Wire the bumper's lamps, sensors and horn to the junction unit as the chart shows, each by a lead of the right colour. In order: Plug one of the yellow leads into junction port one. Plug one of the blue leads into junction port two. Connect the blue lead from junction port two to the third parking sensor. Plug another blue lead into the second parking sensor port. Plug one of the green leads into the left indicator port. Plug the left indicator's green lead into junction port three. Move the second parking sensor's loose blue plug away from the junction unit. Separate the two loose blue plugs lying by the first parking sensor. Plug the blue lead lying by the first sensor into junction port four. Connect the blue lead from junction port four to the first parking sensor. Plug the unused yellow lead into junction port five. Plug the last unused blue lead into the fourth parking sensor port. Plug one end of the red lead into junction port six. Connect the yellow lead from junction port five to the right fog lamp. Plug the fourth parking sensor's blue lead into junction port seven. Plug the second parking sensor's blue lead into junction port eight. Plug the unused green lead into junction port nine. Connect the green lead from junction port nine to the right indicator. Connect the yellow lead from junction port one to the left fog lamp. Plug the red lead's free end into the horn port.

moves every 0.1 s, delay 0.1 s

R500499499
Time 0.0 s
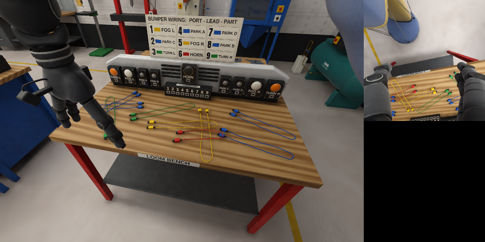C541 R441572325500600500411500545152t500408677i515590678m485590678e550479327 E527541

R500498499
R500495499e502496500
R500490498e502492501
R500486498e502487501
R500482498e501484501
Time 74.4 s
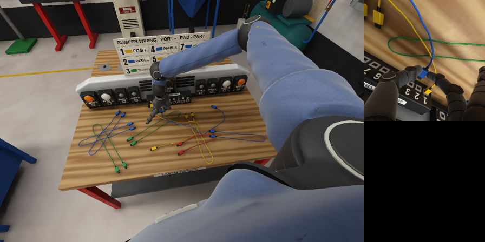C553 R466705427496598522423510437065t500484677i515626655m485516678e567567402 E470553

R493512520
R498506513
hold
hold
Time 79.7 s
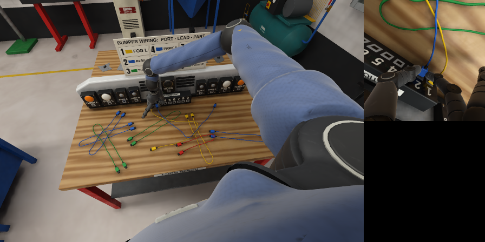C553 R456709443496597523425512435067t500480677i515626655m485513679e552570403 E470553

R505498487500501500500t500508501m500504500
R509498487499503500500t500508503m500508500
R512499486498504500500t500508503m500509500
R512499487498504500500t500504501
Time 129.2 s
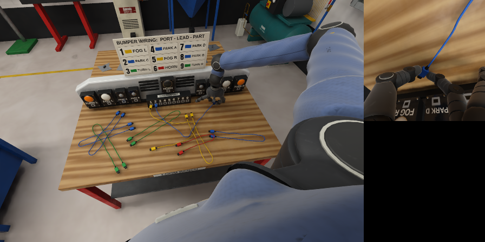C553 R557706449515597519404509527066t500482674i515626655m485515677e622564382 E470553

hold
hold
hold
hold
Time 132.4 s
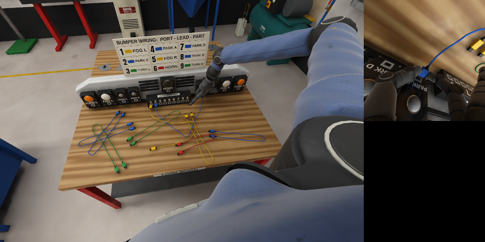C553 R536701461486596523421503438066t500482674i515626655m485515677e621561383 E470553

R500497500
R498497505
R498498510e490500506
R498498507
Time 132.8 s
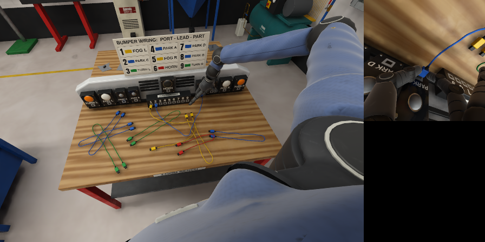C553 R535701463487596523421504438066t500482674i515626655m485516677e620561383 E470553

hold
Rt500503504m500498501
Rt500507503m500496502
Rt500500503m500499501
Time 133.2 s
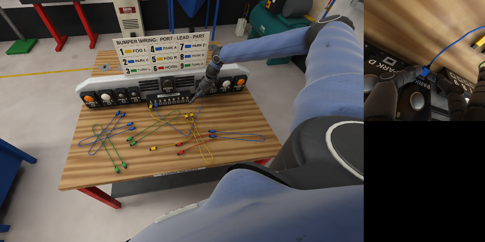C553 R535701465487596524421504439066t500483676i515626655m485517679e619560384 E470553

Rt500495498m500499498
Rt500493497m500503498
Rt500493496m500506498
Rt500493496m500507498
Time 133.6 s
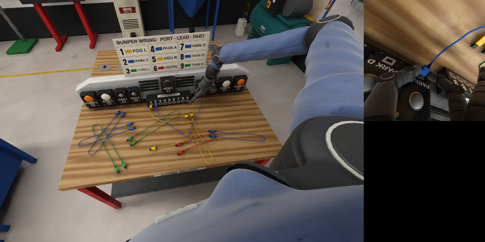C553 R535701464487596524421505439069t500481675i515626655m485519678e619560384 E470553

Rt500493496m500500499
R500498501t500494497m500497500
Rt500494501m500495501
Rt500493505
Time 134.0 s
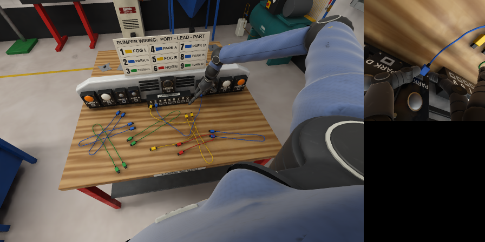C553 R535702464487596524421505439072t500479670i515626655m485521677e619560384 E470553

Rt500498506m500498500
R502496502499498500500t500503505
R501497501t500506504
Rt500507501
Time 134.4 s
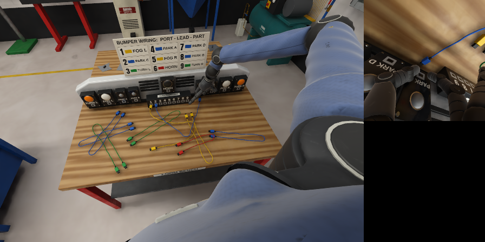C553 R536701465487596525421505439071t500478677i515626655m485518678e619560384 E470553

Rt500506498
R498498498t500500496
R498495495t500492497
R500493492t500492497
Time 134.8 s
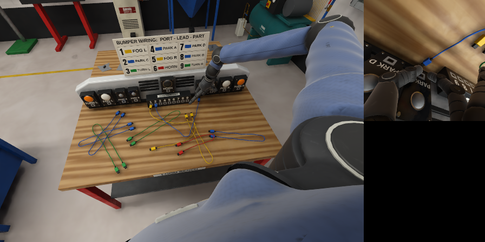C553 R535701465487596524421505438066t500484675i515626655m485518678e619560384 E470553

R501494488499498499500t500492497
R502499486499497497500t500495499
R501501489500495496500t500498502
R500502492500493495500t500500504
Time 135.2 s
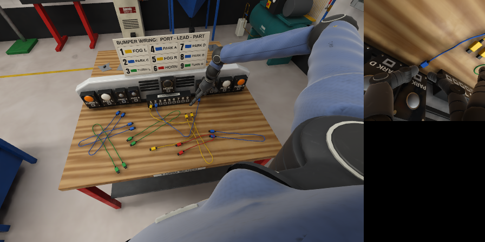C553 R536700460489597523424506436075t500474672i515626655m485518678e621559383 E470553

R500503494500493495500
R500503494501493494500t500500502
R500503494501493494500
R500502495501494495500
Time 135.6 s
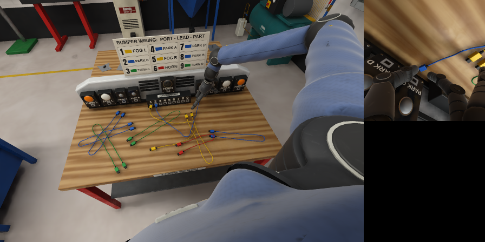C553 R537702458494597523432513428075t500474676i515626655m485518678e618559384 E470553

R500500496
R500499497500499499500
hold
R500498499
hold
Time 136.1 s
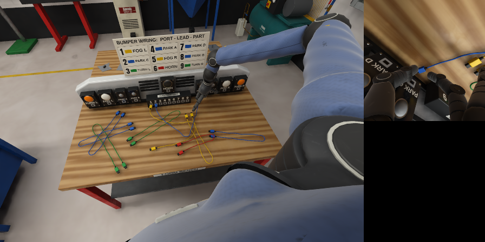C553 R537703457496597523435515425076t500474676i515626655m485518678e617559385 E470553

R500498494
R501497488
R502492486
R502486485e507494496
R502476483e511488494
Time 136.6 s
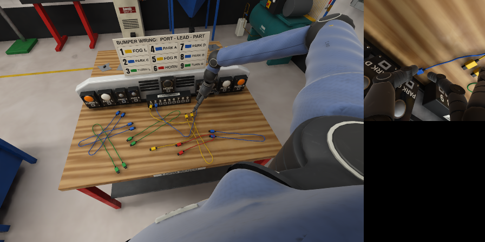C553 R538702454496597523435515425076t500474676i515626655m485518678e619559384 E470553

R502469480
R502470481
R502476485
R501486492
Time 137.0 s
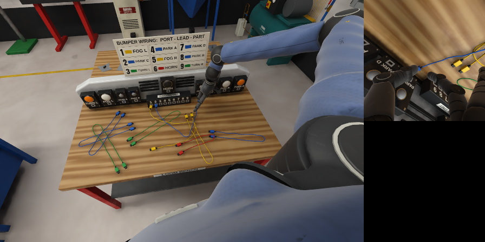C553 R539692447496597524435515425076t500474676i515626655m485518678e626554380 E470553

hold
hold
hold
hold
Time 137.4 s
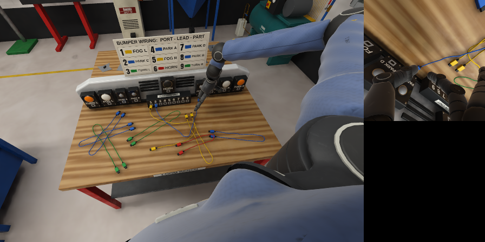C553 R539689445496597523435515425076t500474676i515626655m485518678e627553379 E470553

R498504504500503501500
R496512511499507501500
R493520519499511502500
R491525525499514502500
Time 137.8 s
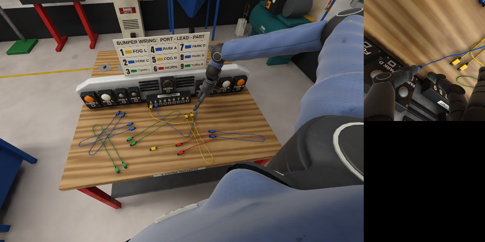C553 R538691448496597522432514428076t500474676i515626655m485518678e625555381 E470553

R492528525499515503500
R492526524499514503500e473515514
R495519519500511502500
R496512513500508502500
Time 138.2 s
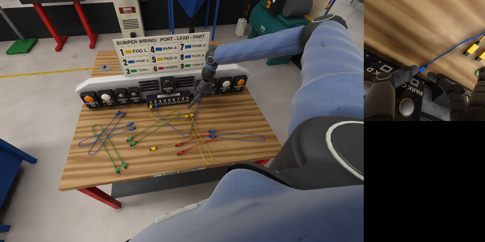C553 R535704458497598520418509444076t500474676i515626655m485518678e614561387 E470553

R499506505
hold
hold
Rt500502500m500504500
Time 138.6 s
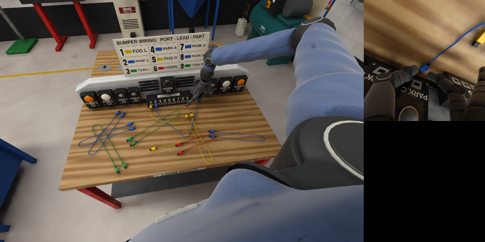C553 R534707462497598520414508450076t500474676i515626655m485518678e610563388 E470553

hold
hold
hold
hold
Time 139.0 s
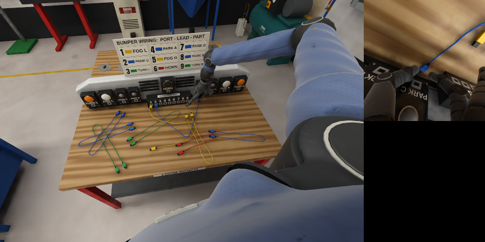C553 R534707462497598520414508450075t500476676i515626655m485522678e610563388 E470553

hold
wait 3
R497505500500501500500
R494511501500502500500
R494514502
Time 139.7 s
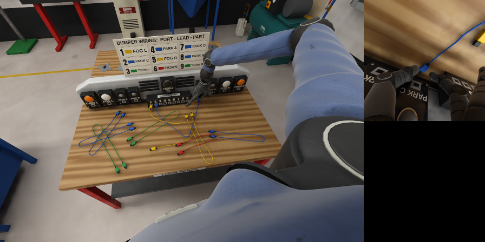C553 R533709463497598520413508451076t500476676i515626655m485522678e609564389 E470553

R497511503
R499509502501500500500
R500506500
R500502499
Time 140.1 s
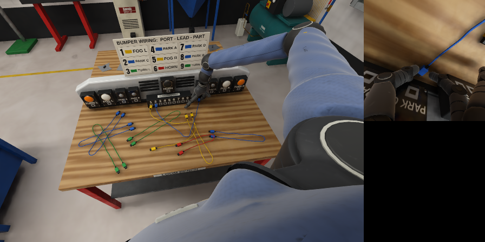C553 R532715464497598521413508451076t500476676i515626655m485522678e606567390 E470553

hold
hold
Rt500508500m500492500
hold
hold
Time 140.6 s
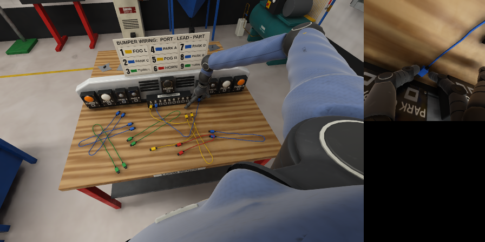C553 R532715464497598521413508451071t500479677i515626655m485519678e606568390 E470553

Rt500505500m500496500
Rt500507500m500494500
R500499499t500509499m500491499
Rt500509498m500489498
Rt500509496m500487496
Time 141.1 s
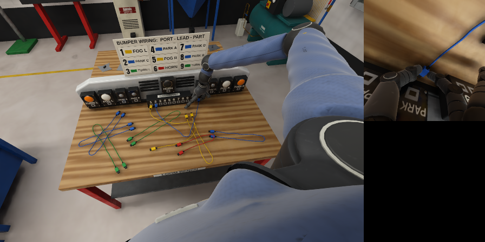C553 R532715464497598521413508452065t500484678i515626655m485517680e606568390 E470553

Rt500508495m500487495
hold
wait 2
R501498495500504499500
R501497490500508499500
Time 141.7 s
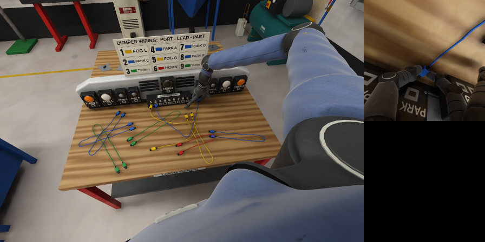C553 R532715464497598521413508451065t500483677i515626655m485516679e606568390 E470553

R502497486500511500500
R503498484500513500500
R502498482500513500500e500501500
R501498482500513500500
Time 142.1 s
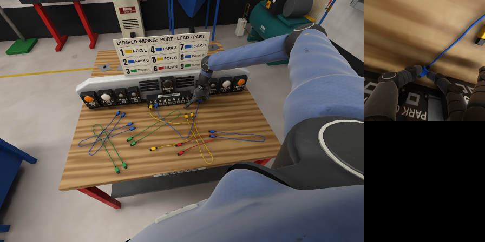C553 R533715460501598521407508465065t500483677i515626655m485516679e607568389 E470553

R501498483500512500500
R501499485500511500500
R501498491
R500498496499502499500
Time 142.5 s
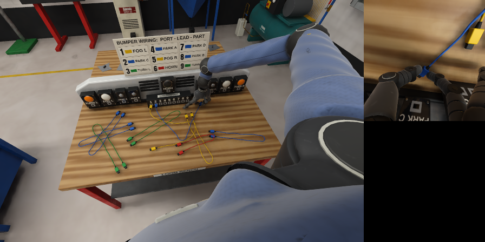C553 R534715453504598521402508483065t500483677i515626655m485516679e609568389 E470553

hold
R499498499500500500500
hold
hold
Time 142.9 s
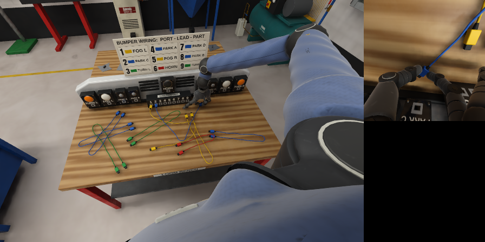C553 R534715452505598520402508484065t500483677i515626655m485516679e608568389 E470553

Rt500491500m500505500
Rt500489499m500509500
Rt500490498m500509500
Rt500493499
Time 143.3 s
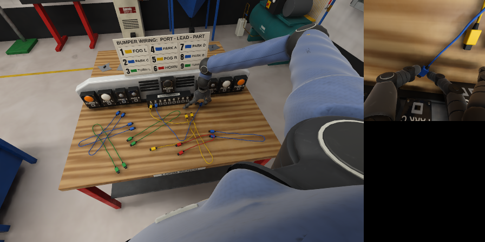C553 R534715452505598520402508484072t500477676i515626655m485519679e609568389 E470553

Rt500500501m500501500
Rt500503501m500498499
Rt500504501
hold
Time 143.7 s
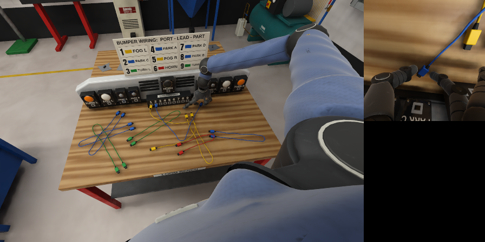C553 R534715452505598520402508484079t500473676i515626655m485524679e609568389 E470553

hold
hold
R500490498
R500482498500501500500
R501481499501506500500
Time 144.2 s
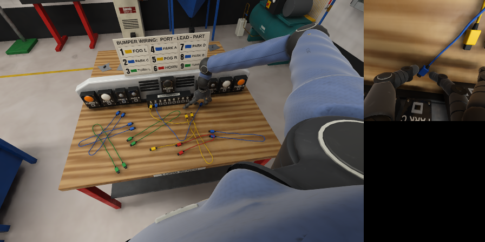C553 R534713452505598520402508484076t500476676i515626655m485523678e609568388 E470553

R502485499502511499500
R501490499502512499500
R500494499502510499500
hold
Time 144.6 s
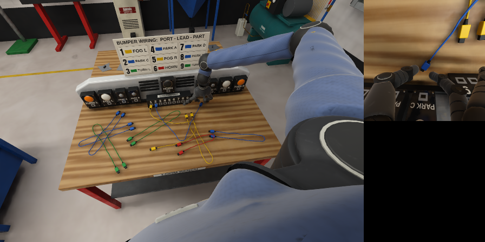C553 R535707453508597522400509497076t500476676i515626655m485523678e610566388 E470553

hold
hold
hold
R497505498500501500500
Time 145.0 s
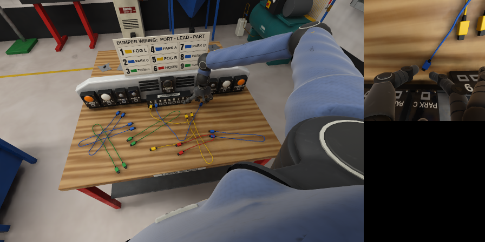C553 R535707452510597522400510502076t500476676i515626655m485523678e610566388 E470553

R494512498
R495514498e489508504
R498512499e492505503
R500509499
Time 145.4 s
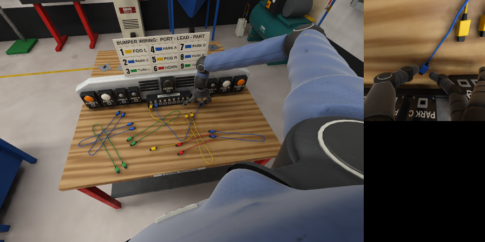C553 R534713452510597522400510502076t500476676i515626655m485523678e607569389 E470553

R500506498
R500502498
hold
hold
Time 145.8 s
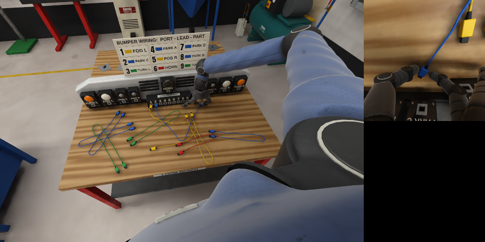C553 R534715452510597522400509502076t500476676i515626655m485523678e605570390 E470553

Rm500500499
hold
R500499499
hold
Rm500500501
Rt500501500
hold
Rt500508500m500499500
Rm500492501
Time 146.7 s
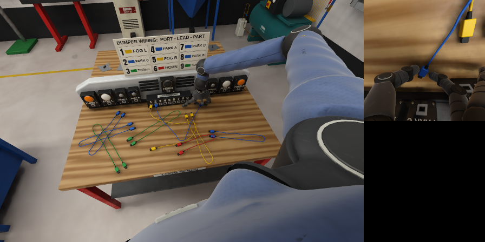C553 R534715453510597522400509502075t500477676i515626655m485522678e606570390 E470553

hold
Rt500505500m500492501
Rt500506500m500491500
Rt500508499m500489498
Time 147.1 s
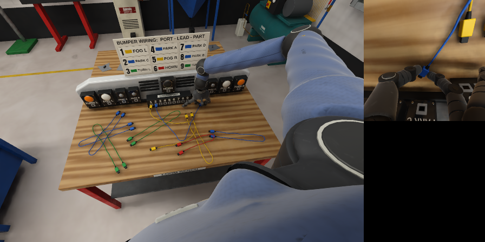C553 R534715453510597522400509502066t500483677i515626655m485517680e606570390 E470553

Rt500509498m500488496
Rt500509496m500490495
Rt500508495m500492496
Rt500508494m500494496
Rt500507494
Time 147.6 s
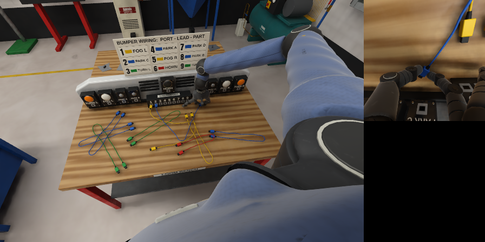C553 R534715453510597522400509502064t500485677i515626655m485517679e606570390 E470553

Rt500506495m500492496
Rt500505498m500489495
R499498498
R500490498
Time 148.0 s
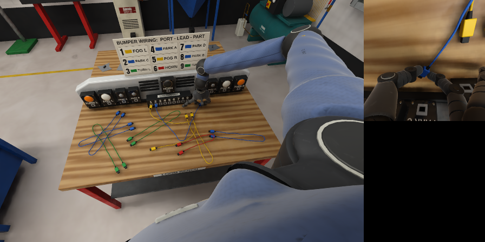C553 R534715452510597522400509502064t500485674i515626655m485517678e606570390 E470553

R500480499
R499474499
R499475498
R499483498
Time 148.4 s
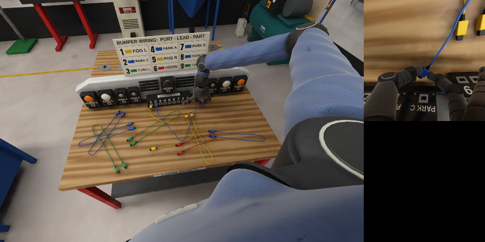C553 R534708452510597522400509502064t500484675i515626655m485517678e608567389 E470553

hold
R500499499
hold
hold
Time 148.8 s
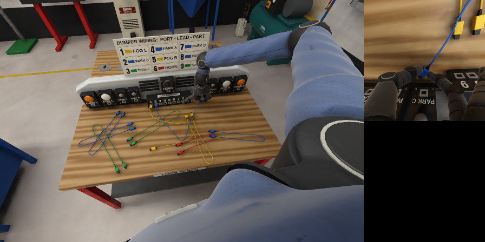C553 R534705452510597522400509502064t500484675i515626655m485517678e609566389 E470553

hold
R504494496500493500500
R508490494501485501500
R513486492501478502500e530489485
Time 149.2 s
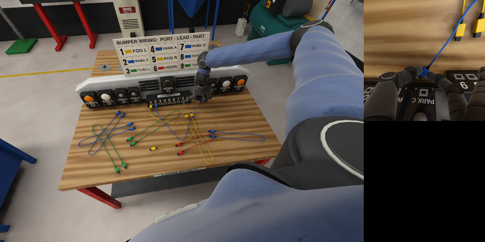C553 R535704452508597523401510495064t500484675i515626655m485517678e610565388 E470553

R515484490500472503500e535486481
R517482490499469503500
R517484491499469502500
R511491502500475502500
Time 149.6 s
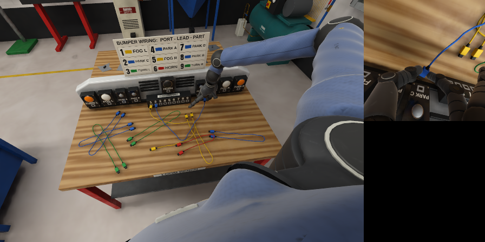C553 R541699448496597523410506456064t500484675i515626655m485517678e624560381 E470553

R505500512500483502500
R500508519499491501500
R497511520
R497507512
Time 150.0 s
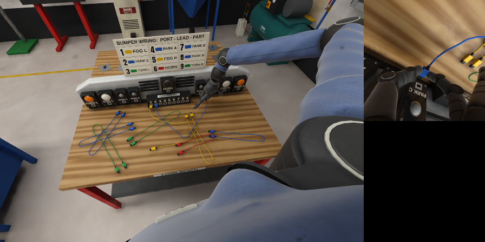C553 R543700454489597520422504437064t500484675i515626655m485517678e628559378 E470553

R499500503
hold
hold
hold
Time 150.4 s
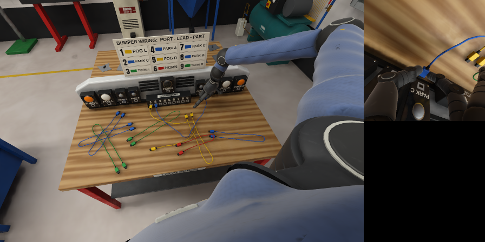C553 R543701456489597520422504437064t500484675i515626655m485517678e626560379 E470553

R499499499
hold
R499499499
R499499499
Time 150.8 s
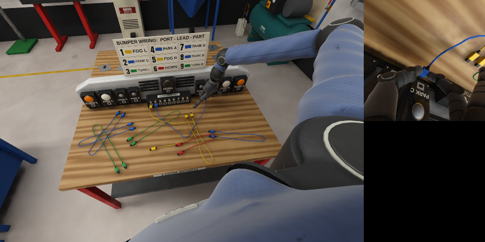C553 R543702456489597520422504437064t500484675i515626655m485517678e626561380 E470553

hold
hold
R494498502501500500500
R488498505502500500500
R485499507502499499500e486501509
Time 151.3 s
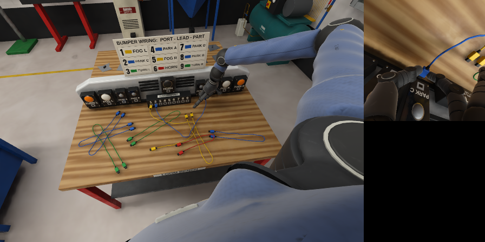C553 R541702457489597521422504437064t500484675i515626655m485517678e625561380 E470553

R487499508502499499500e486500509
R490498508
R496498506501500500500
R499498503
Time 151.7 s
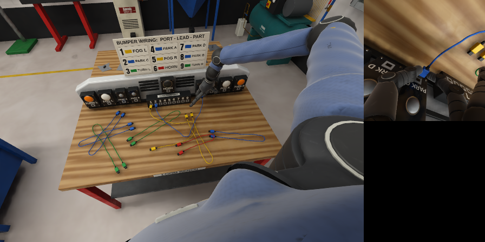C553 R536702461489597523423506437064t500484675i515626655m485517678e620560383 E470553

hold
R499497499
hold
hold
